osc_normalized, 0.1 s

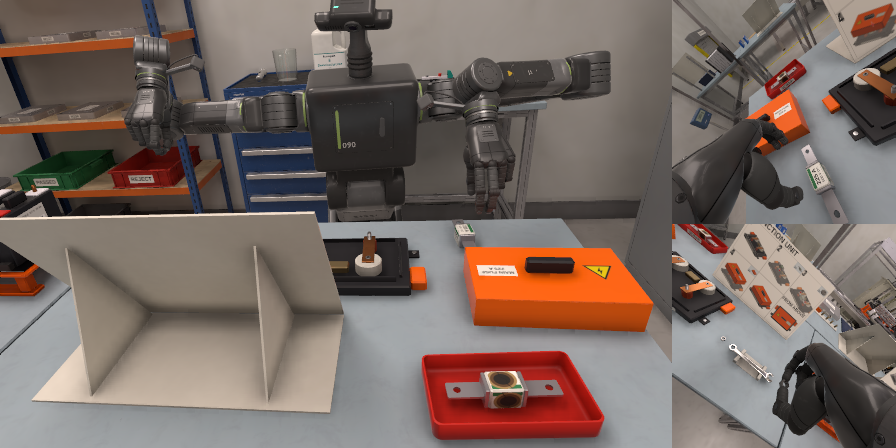R 343 -441 193, 0 0 -100, 100 0 0, 1, tips 18 35 106, 19 58 107, 7 45 62, -10 43 56, -22 42 51. L 481 199 107, 1 0 -100, -100 -2 -1, 66, tips 15 -6 124, 24 -87 125, 6 -87 125, -10 -40 66, -21 -39 60. Base. Camera 1243 -34 467, -89 -5 -46, -1 100 -8

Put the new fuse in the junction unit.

[-0.003, -0.003, 0.000, 0.000, 0.000, 0.000, 1.00, 0.000, 0.000, 0.000, 0.000, 0.000, 0.000, 0.000, 0.000, 0.000, 0.000, 0.000, 0.000, 0.000, 0.000, 0.000, -0.016, -0.015, -0.058, 0.000, 0.000, 0.000, -0.37, 0.000, 0.000, 0.000, 0.000, 0.000, 0.000, 0.000, 0.000, 0.000, 0.000, 0.000, 0.000, 0.000, 0.000, 0.000, 0.000, 0.000, 0.000]
